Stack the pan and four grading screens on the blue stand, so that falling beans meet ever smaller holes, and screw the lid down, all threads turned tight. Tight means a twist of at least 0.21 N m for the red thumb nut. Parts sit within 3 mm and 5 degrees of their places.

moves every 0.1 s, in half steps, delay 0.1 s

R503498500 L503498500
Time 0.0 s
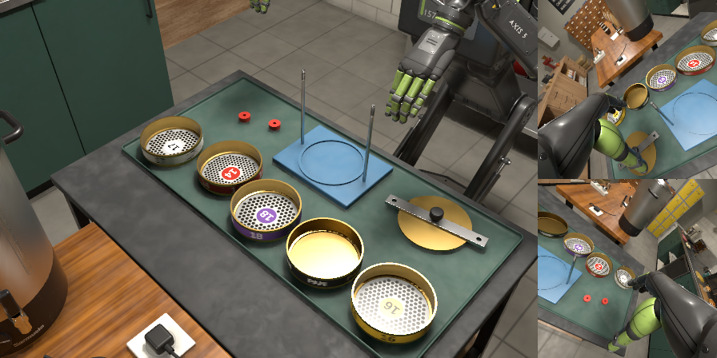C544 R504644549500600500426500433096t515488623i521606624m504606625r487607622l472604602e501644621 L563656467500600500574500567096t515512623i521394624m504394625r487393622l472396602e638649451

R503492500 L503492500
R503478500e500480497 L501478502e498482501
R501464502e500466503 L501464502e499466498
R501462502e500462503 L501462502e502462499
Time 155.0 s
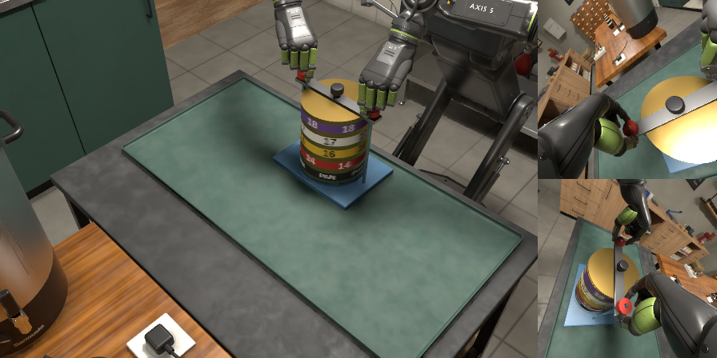C544 R514664506500600501521501402015t515528624i516572625m506544574r490540566l478539560e502623603 L546664471500600499572500569013t516472624i515433625m506457574r490460566l478461560e633619456

R503496500500580500500t501511497i501488498m500500499r500500499l501500499e514450501 L503498500500580500500t503469487i507536484m500500497l501500497e547526485
R504496499499580498500t503523492i503476493m500500497r500500497l501500497 L504498502501582502500m500500497r500500497
R504496499498580501500t504532486i504469488 L504496502501580502500m500500497r500500497l501500497
R503496500500580500500m500500497r500500497e522456461 L504498502502580499500i506534485m500500497
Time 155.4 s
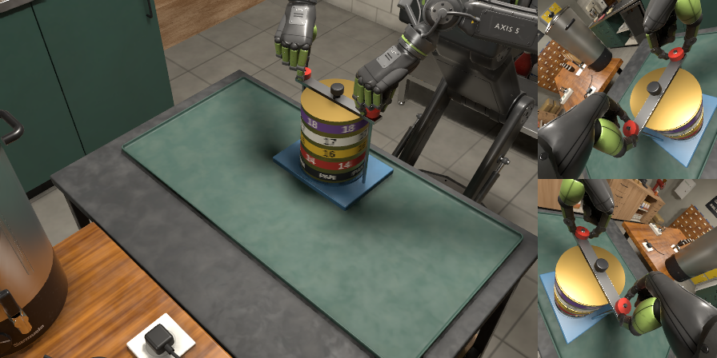C544 R514664506500600500464500407011t513530624i516567625m506544572r490540564l479539558e505614604 L546664471500600499598500518011t516472624i515435625m506456570r490460562l479461557e642625452

R503496500500580500500t506532486m500500497r500500497l501501497 L503498503502578499500t502469488m500500497r500500497l500500498
R503496500500582500500t508532487m500500497 L503498503500580500500m500500497l500500498
R503496500500582500500m500500497r500500497 L503498503500582500500
R500496500500576500500t510532486m500500497r500501497l500500498e532474435 L504498502502576499500i505535484m500500497r500499498l500499498
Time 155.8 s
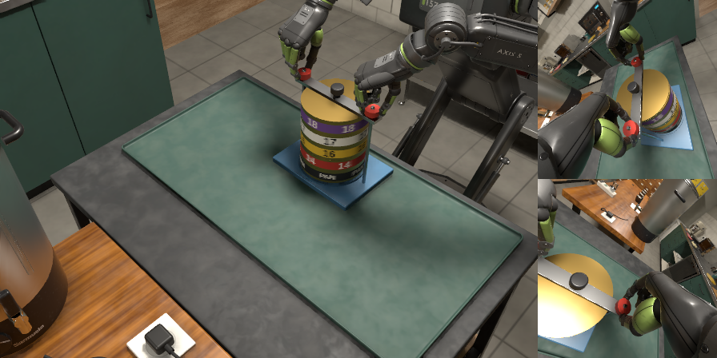C544 R514664506501600500418500443010t511530624i518567625m506544568r490540561l479540555e510606595 L546664471500600499592500460011t515471624i516434626m506456566r490460559l479461554e642631451

R500494500501548502500 L503498503502548499500
Rm500500497r500501497l500500498
Lt504469487m500499499r500499498l500499499
hold
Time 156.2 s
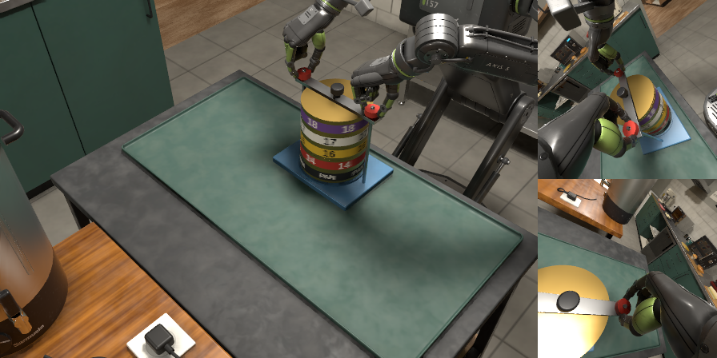C544 R514664506500600500405500468010t511530624i518566625m507544565r490541558l479540553e514602587 L546664471500600500577500436011t514472624i516435626m507456564r490459558l479460552e636634452

R501498502t511533486m500501498r500501499l500501499
Lt505469487r499498499l500499499
hold
Rr499501499l500501499
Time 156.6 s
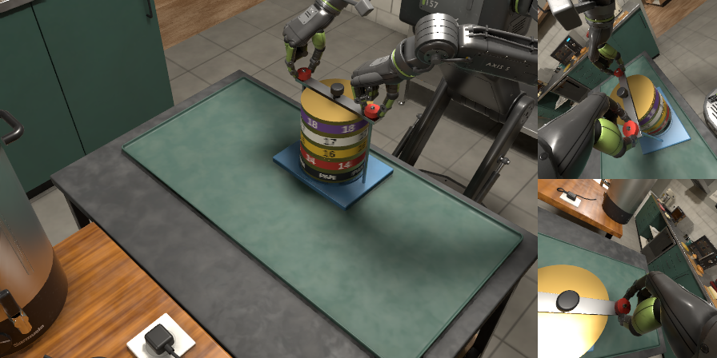C544 R514664506500600500405500468011t513530624i518566625m507545563r490542557l478541552e514602587 L546664471500600500577500436012t514472624i516435626m507455563r490457556l478458551e636634452

Rt509529489i501476491 Lt504473490i505530488
R502498499500494500500t504513496i500490497r500501500 L504498502500494500500t501488497i501513496
R500496497499484498500t499499500i500501500r501499501l500499501 L504498502500484500500t500501500i501499500r500501500
R499498498499458498500t499497500i501503500 L503498500499456498500t501503500i501497500
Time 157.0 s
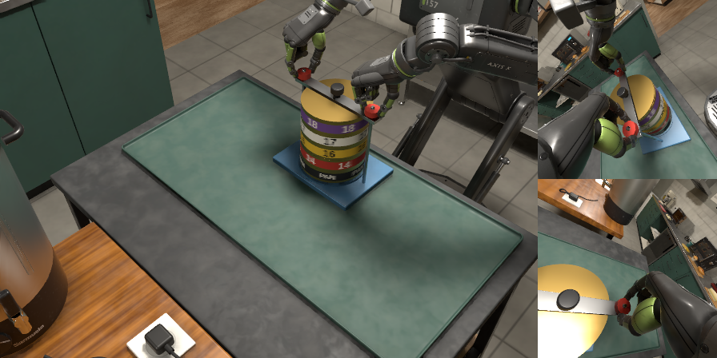C544 R514664506500600500406500465012t514529624i517567625m507545563r490542556l478542551e514602587 L546664471499600500579500438012t513472624i515434626m507455563r490457556l478458551e636634452

R502498499500428500500t499496500i501505500 L503498500499426498500t501505500i501496500
R501498502502412499500t501489500i500511501m500499504r500499502l500500502e469532564 L503498500500412500500t501512500i500490500m500501504r500500503l500500502
R501498504502408499500t501488500i499510501m500499506r499499506l501498503 L501498502498408501500t501509500i500490499m500500506r500501504l501502505
R501498504500408500500t501492500i498504501m500501507l501499505 L500498503498408501500m500500506r500502507l501503505e502460506
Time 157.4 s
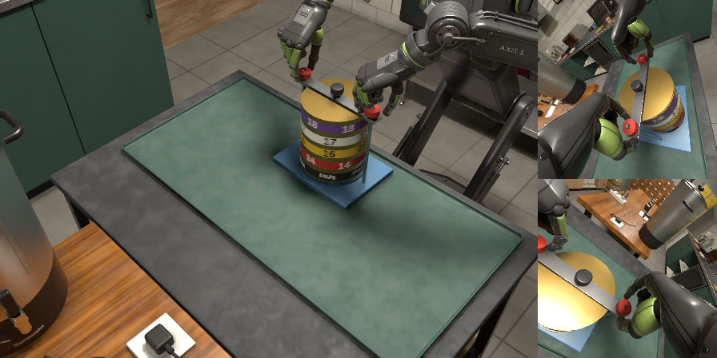C544 R514664506500600501436501423024t514520624i518575625m507544565r491541558l478541553e509607597 L547665470501600500599499487024t514480624i516426626m507456565r490458557l478458552e643631451

R500498503499410498500t501499500i498499500m500500506r500500503l501499503 L500496503501410502500i499499499m500500506r500500504l500501504
R498498501499412498500m500500505r500500502l500500502 L500496503501412502500i499502500m500501505r500500504l500500503
R500500500499412498500m500499504r500500502l500500502e480566501 L500498503500412500500r500500502l500500503
R501498502499410498500i499500500 L500496503500410500500m500500502r500500502
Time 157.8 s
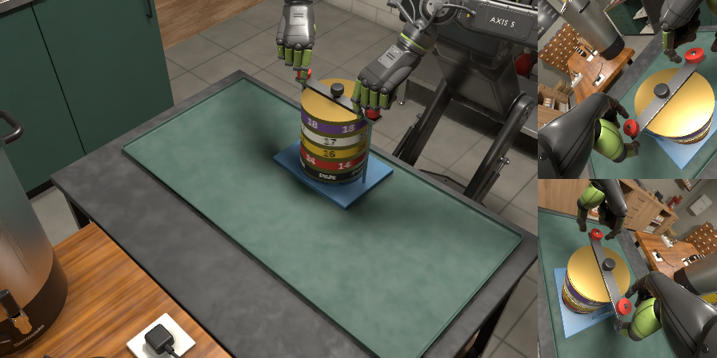C544 R514664506500600501489501401029t515516624i516576626m507544572r490540563l479539556e504616605 L547665470500600500590500543029t515483624i515422625m507456572r490459562l478460557e641623453

R501498502500410500500r500500502 L501498502500408500500r500500502e430468528
R503496500498432501500r500500502l500500502 L503496503500432500500r500500502
R504498499500468500500 L504496505500468500500l501500501
R504496499500492500500 L504496505r500501501
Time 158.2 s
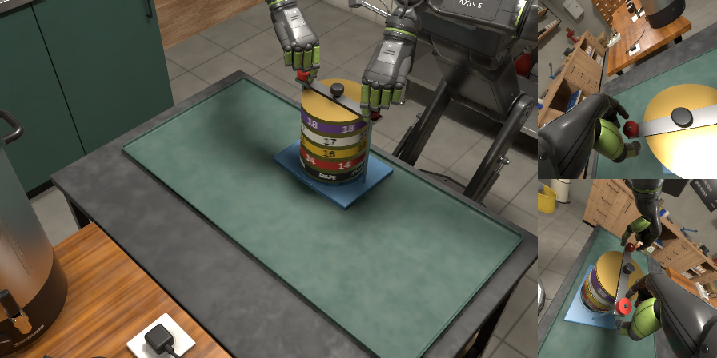C544 R514664506500600500549500413028t515517624i515577626m507543574r490540566l478539559e502627600 L546664471499600500547501588029t515484624i515423625m507456574r490459565l478461559e629617458

hold
Rl501500500 L504498502
R501498502500500500500
hold
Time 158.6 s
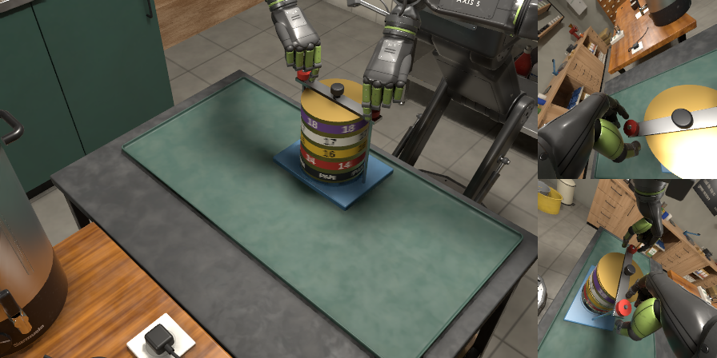C544 R514664506500600500550500414028t515517624i515577626m507543574r490540566l479539560e502627599 L547664471499600500546500589029t515484624i515423625m507456574r490460566l479461560e627617458

hold
R504500502t500505500i500494500 L501500502t500496500i500505500
R506502501 L501502502
R503502500500502500500t500505500i500494500 L501500502500502500500t500496500
Rt500504500i500494500 Lt500497500i500504500
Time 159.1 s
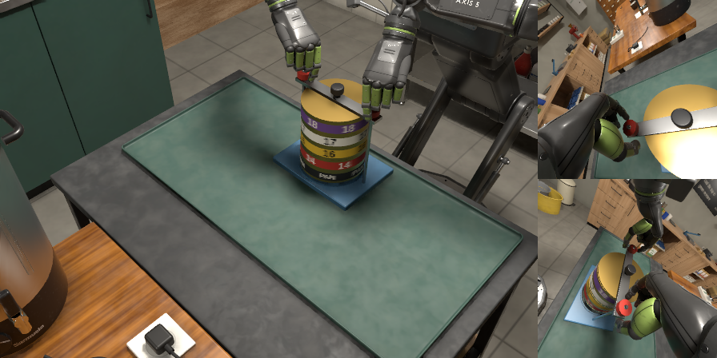C544 R515664506500600500550500414023t515520624i515572626m507543574r490540566l479539560e502627599 L547664471500600500546500589024t515481624i515427625m507456574r490460566l479461560e627617458

R501498502500502500500t500504500i500494500 L501498502500502500500t500497500i500504500
Rt500504500i500493500 L501498502500502500500t500497500i500504500
R503496503500504500500t500504500i500498500 L503498500500504500500t500497500i500504500
R503496503500510500500t500505500i500499499 L504498502500510500500t500497500i500499500
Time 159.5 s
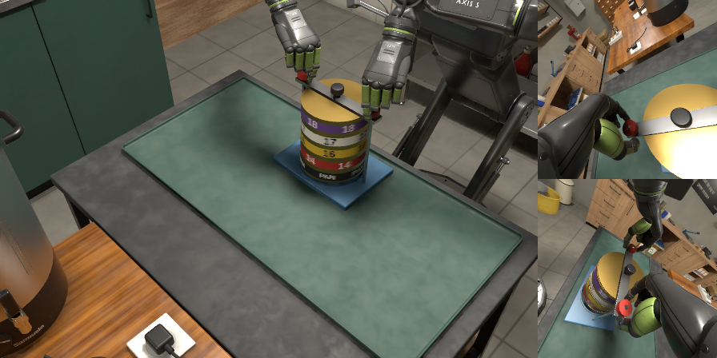C544 R515665505500600501549500413016t515524624i515567626m507543574r490540566l479539560e502627599 L546664471500600500548500588019t515478624i515430625m507456574r490460566l479461560e627617458

R503498503500532500500t500502500 L503498503500532500500t500497500i500499500
R503498503498556501500t501511497i503483496m500500499r500500499l500500499 L501498504500556500500i501505499
R501498502498572501500t503523492i505471490m500500497r500500497l500500497 L503498500500572500500t501488497i502516496m500500498r500500498l500500498e555522479
R501498502500576500500t504532487i507463484 L503498500501578502500t502477492i504527491m500500497r500500497
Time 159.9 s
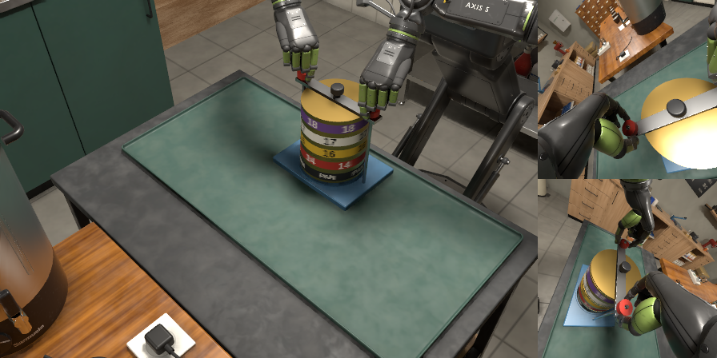C544 R515665506500600501534500406014t515527625i515568626m507544574r490540566l479539560e502625603 L546665471500600500562500579017t516475624i515430625m507456574r490460566l479461560e633619456

R503498503500578500500m500500497r500500497 L503498503501580502500t502471489i505533487m500500497r500500497l501500497
R503498503500580500500t506532487m500500497r500500497l501501498e516452487 L503498503500580500500m500500497r500500497
R501496504500580500500i506466484m500500497l501501498 L502496506500578500500t502472489i505533486m500500497r500500497l501500498
R501496504500580500500m500500497r500500497l501501498 L502498506500580500500m500500497r500500497l500500498
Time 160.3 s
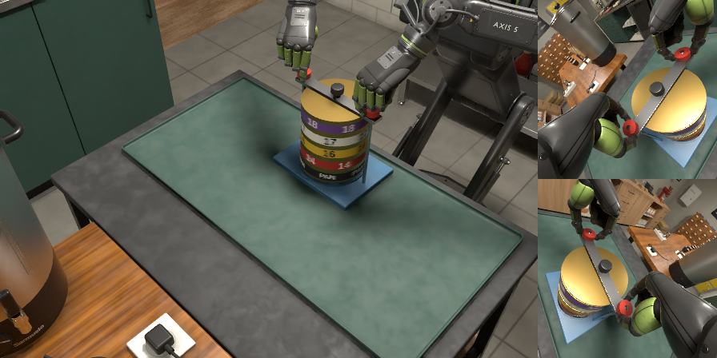C544 R515665505500600500478500402011t514528624i515565626m507544570r490540563l479539557e504616604 L547665471500600500595500533011t516471623i517433625m507456571r490460563l479461557e642625452

R501496504500580500500m500500497r500500497l500500498 L504498505500580500500t504472489m500500497r500500497l500500498
R503496503501580502500e528464439 L504496505502580499500m500500497r500500497l500500498
R503496503501580502500m500500497r500501497l500500498 L504498505502580499500
R503496503500576500500 L504498505502578499500i505532486m500500497r500499498l500499498
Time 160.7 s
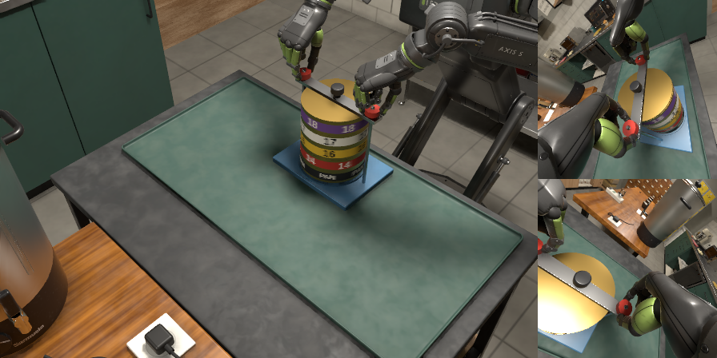C544 R514665505500600500423500436011t515528624i516565626m507544566r490540559l479540554e509608595 L546665471501600499595499468011t516471623i516433625m507456567r490460560l479460554e642631451

R503496503500548500500 L502496506500550500500e464508506
R503496503500518500500m500501498r500501499l500501499
Lm500499499r500499499l500499499
hold
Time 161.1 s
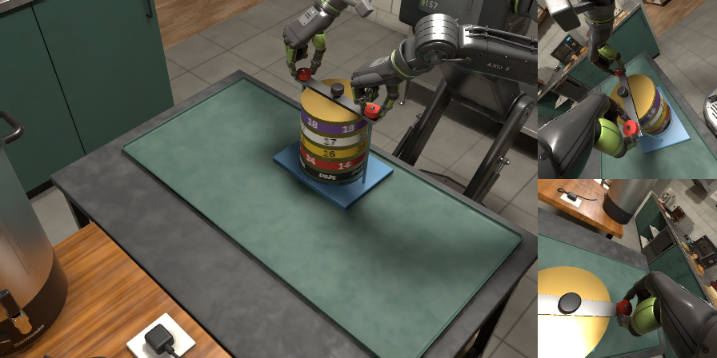C544 R514665505500600500405500468011t514528624i516565626m507544564r490541557l479540552e513605586 L546665470500600500577500436011t517471624i515434625m507456564r490459558l479459552e636634452

Rt506532487r499501499l500501499 L503498503500500500500
Lr499499499l500499499
hold
hold
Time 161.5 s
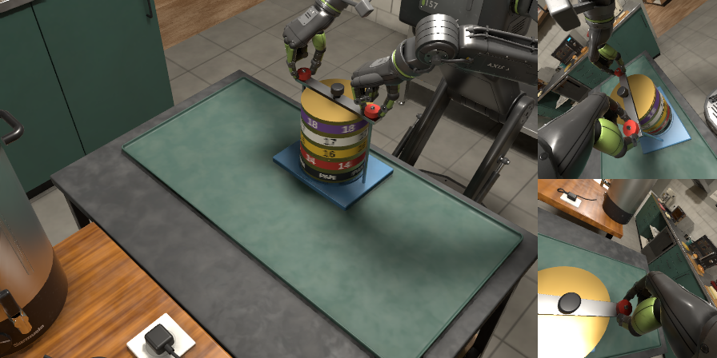C544 R514665505500600500405500468012t515528624i516565626m507545563r490542556l478542551e513605586 L546665470499600500577500437012t518471624i516434625m507455563r490458557l478458552e636634452

L503498503500500500500
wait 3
Rt506530488i505467485r500501500 L503498503500500500500t500473490i505530488r500499499
R503496503500492500500t503515496i502484495 L504498505500494500500t500486496i502515496r500499500
R503496503500480500500t500499500i501500500r500499500 L504498505500482497500t501500500i501500500r500501500
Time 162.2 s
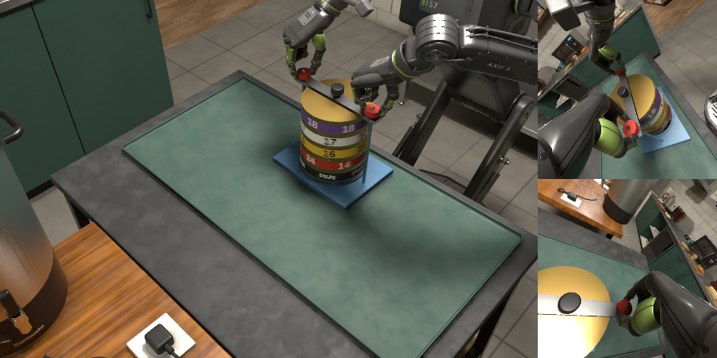C544 R514665505500600500405500468012t515528624i516565626m507545563r490542556l478542551e513605586 L546665470499600500578500437012t517471624i515434625m507455563r490458556l478458551e636634452

R503496503500452500500t499498500i501502500r500499500 L502498506500452497500t501502500i501498500r500501500
R501498502500424500500t499496500i500504500 L501498504500424500500t502504500i501496500
R500498503500410500500t499489499i500510499m500499503r500499502l500499502e471532565 L503498503498410501500t500511500i500490500m500501503r500501502l500501502
R500498503500408500500t499489500i499511499m500499507r500499504l500499503 L503498503498410501500t499510500i500489500m500500506r500501506
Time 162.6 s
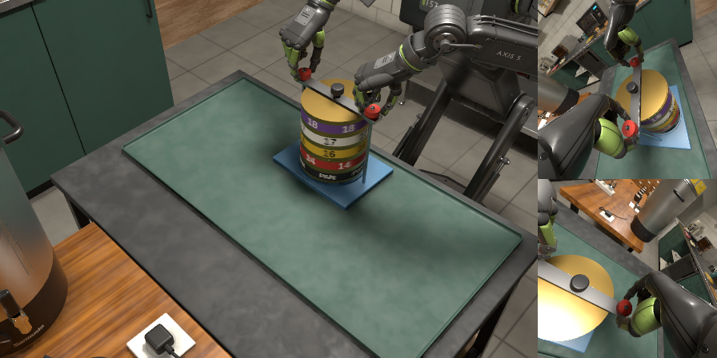C544 R515664505500600500427500432018t516525624i516570626m507545563r490542556l478542551e509609594 L547665471501600500597499474017t518475624i516430625m507455563r490458556l478458551e641631451

R500500503499410498500t500493500i499508499m500499509l501498506 L500498503501410502500t498507500i499495500m500500506l501502505e501460507
R498500501499412498500t500499500i499502500r500499506l500499504 L498498501501410502500m500500506l501503504
R498500501500412500500t500501500i499498500m499500505l500500503 L500496503500412500500m499501505r500500502l501502505
R500500503500412500500r500500504l500500502 L501496502500412500500t499500501m499501504r500500502l500501504
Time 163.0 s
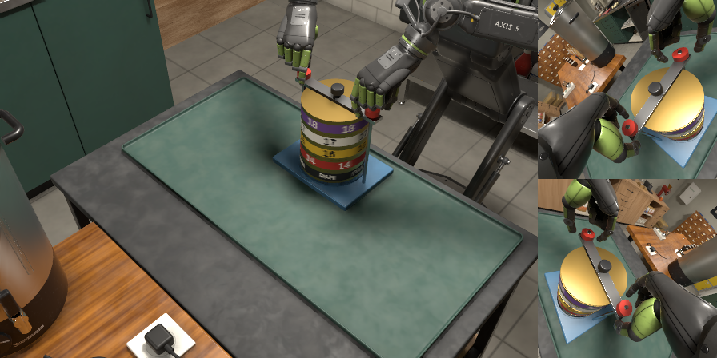C544 R515664505500600501485501401030t515516624i515578625m507543572r490540562l478540556e504617604 L547665471500600500592500539029t516483624i515423625m507456571r490460562l478461556e642623453

R501500502500410500500i500499500r500500502 L501496502500410500500r500500502
R501498502500412500500m500500501r500500502e497538464 L501498502500412500500r500500502e430468528
R503498503499438498500l501500501 L501496504498438501500r500500502
R503496503 L504496507r500500502
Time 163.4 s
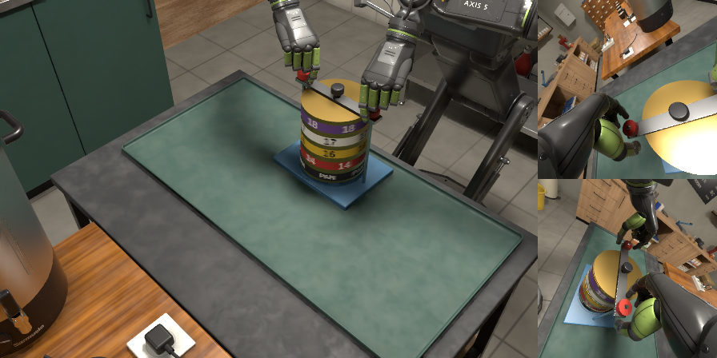C544 R514665505500600501540501409028t515517624i515577625m506543574r490540565l478540558e502626600 L547665471499600500557500582028t515483625i515423625m506457573r490460564l478461559e631617457

R504496505 Lm500500501l501500500
R505496503500500503500l500499501 L505498503502500499500
L504498502
hold
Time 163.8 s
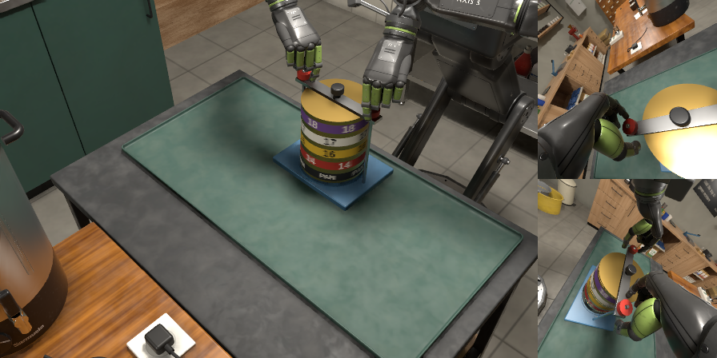C544 R515664506499600500551500414028t515517624i515577625m506543574r490540566l479539559e502627599 L547664472499600500547500588028t515483625i515423625m506457574r490460566l479461559e628616458

Rt500503500i500497500 Lt500496500i500503500
R500500500t500505500i500495500 L500498497t500494500i500505500
R502500499 L499498496i500505500
Rt500504500i500496500 L499498496t500495500i500505500
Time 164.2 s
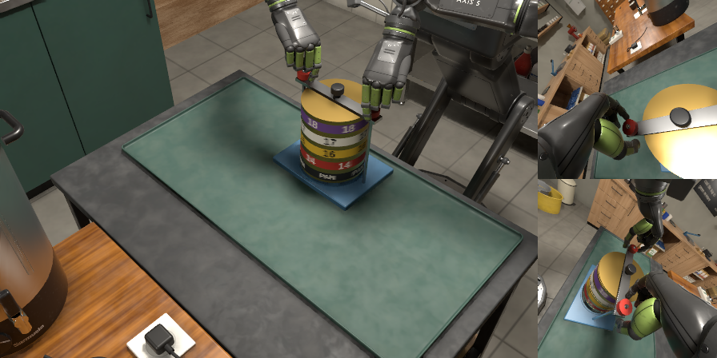C544 R514664506499600500551500414024t515520624i515574625m506543574r490540566l478539559e502627599 L547664471500600500547500588023t515479625i515426625m506457574r490460566l479461559e628616458

Rt500504500i500496500 Lt500495500i500505500
Ri500496500 L503498500t500495500i500505500
Rt500504500i500496500 Lt500495500i500505500
Rt500504500i500495500 Lt500494500i500505500
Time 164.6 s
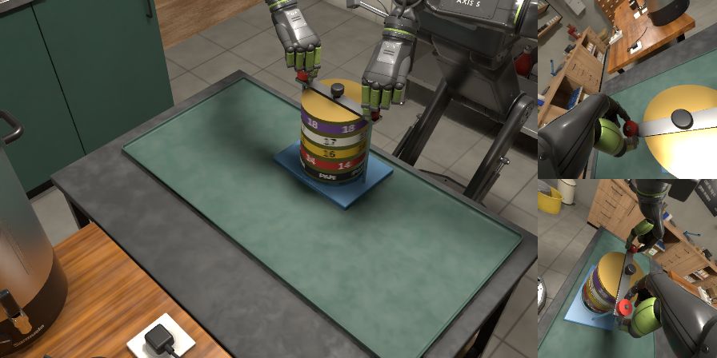C544 R514665506499600500551500414017t515524624i515570625m506543574r490540566l478539559e502628599 L546664471500600500547500588015t515474625i515431625m506457574r490460566l479461559e628616458

Rt500504500 Lt500499500i500501500
Rt500504500i499500500 Lt500489497i501511497m500499499r500500499
Rt500503499i500496499 L503498500t502476491i504523492m500500497r500500497l500500498
Rt501515496i502483495m500500498r500501498l501500499 Lt503466485i505533486l501500497
Rt503527490i505471489m500500497r500500497l501500497 L503498500m500500497r500500497
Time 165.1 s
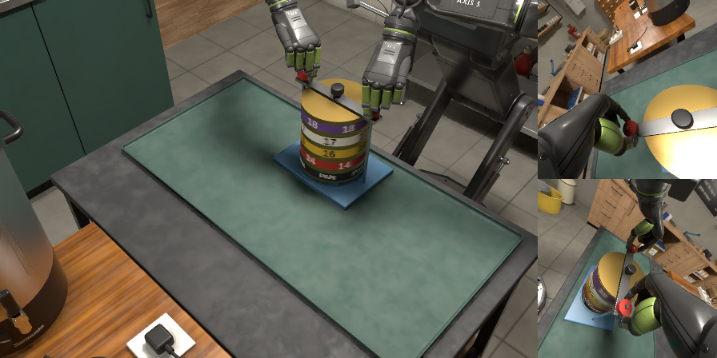C544 R514665506499600500551500414014t515527624i515568626m506543574r490540566l478539559e502628599 L546664471500600500547500588012t516472625i516433625m506457573r490460565l479461559e628616458

Rt503532487i506467486m500500497 Lt503467486i504532486m500500497r500500497l501499497
Rm500500497r500500497l501500497 Lm500500497
R504498502500510500500m500500497r500500497l501501497 L501498502500510500500m500500497r500500497l500500498
R503498500500536500500t505531487m500500497 L503498500500536500500m500500497r500500497l500500498
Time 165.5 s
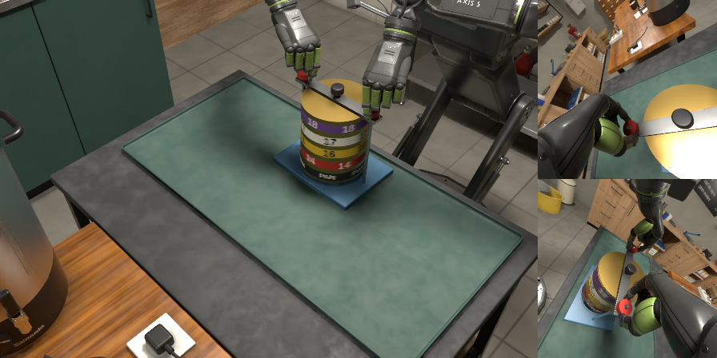C544 R515665506499600500551500414011t514529624i515566625m506543571r490540563l479539556e502628599 L547665471499600500547500588011t516471624i516434625m506457569r490460561l479460555e628616458

R501500502500558500500m500500497r500500497l500500498 L503498500500560500500
R503500500500566500500m500500497l500500498e505466525 L501498502500568500500m500500497r500499497l500499498
R501498502500568500500 L503498503500568500500
R501498502500570500500m500500497r500501498l500501498 L501498504501568502500t498468486m500499497l500499498e543522486
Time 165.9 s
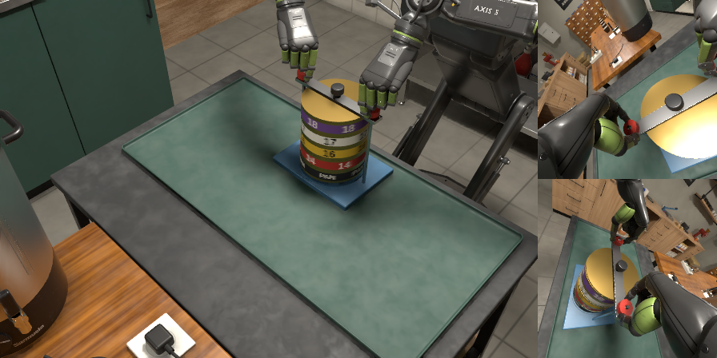C544 R515665506500600500517500401011t514529624i515566625m506543567r490540559l479540553e502623604 L547665470500600500575500566010t520471624i515434625m506457566r490460558l479460553e636620455

R501498502500570500500 L501498504501570502500
R501498502500568500500 L501498504500570500500t496468487r500499499l500499499
R500498503499568498500m500501498r500501499l500501499e517462473 L501498504500570500500
R500498503497570500500 L501498507500570500500t494469487i506533486m500499500r499499499
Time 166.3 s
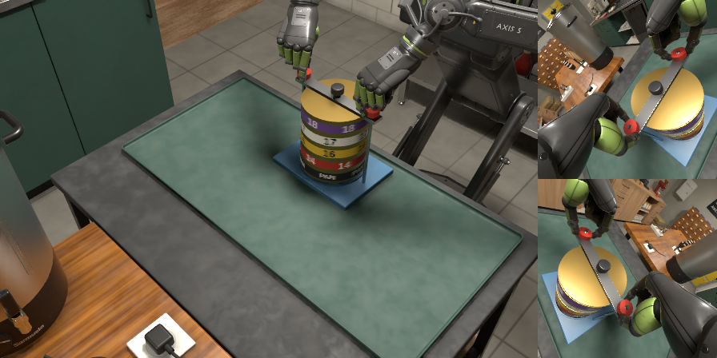C544 R515665505500600501467501406011t513529624i515566625m506543564r490541557l479541552e505615603 L547665470500600500598500521010t521470624i515433625m506456563r490459557l478459551e643625452

R500498503500570500500 L501498507500570500500
R500498503500570500500t508532487m500501500r499501499 L502498509502570499500
R498498504500562500500 L502498509502564499500t492469487i506534485r500499500
R499498506500544500500e518482462 L502498509500548500500
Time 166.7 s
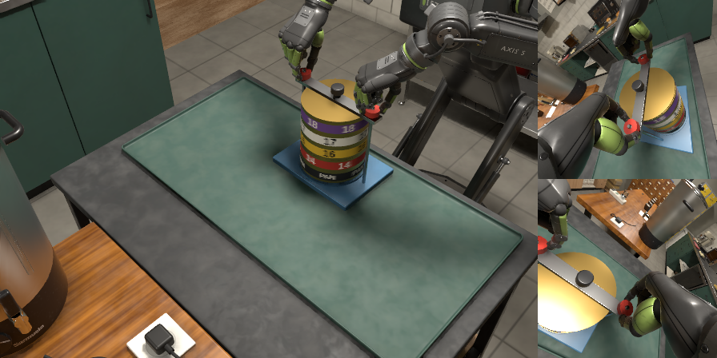C544 R515665505500600500425500434011t511529624i515565625m506545563r490542557l478541551e509608595 L547664470500600500596500472011t523469624i515433625m506455563r490458556l478459551e642630451

R499498506500532500500 L503498510499534498500t489470487
R501498504500500500500t511532487i506470487r500501499 L501496504500500500500
Lt487470487
hold
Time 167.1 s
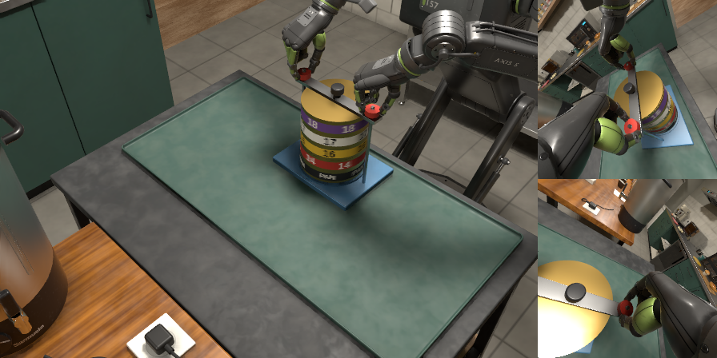C544 R515665505500600500413500450012t511528624i515565625m506545563r490542556l478541551e511606591 L546665470499600500589501455010t524469624i515433625m506455563r490457556l478459551e640632451

R501498504 Lt486470486i506535484
hold
hold
R501498504500516500500
R501498504500542500500t511532486 Lt485469486
